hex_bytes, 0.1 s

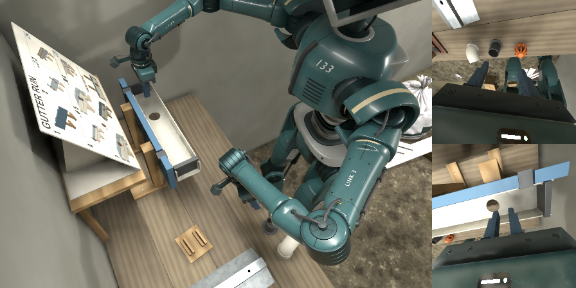R -247 763 794, -7 100 -4, -48 0 88, 20. L 125 865 437, 37 93 1, -12 4 99, 64. Base. Camera 1043, 0 80 59, 100 0 0

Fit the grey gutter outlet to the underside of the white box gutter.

800800800800800800D1B79B79490580B7978686B4800800800
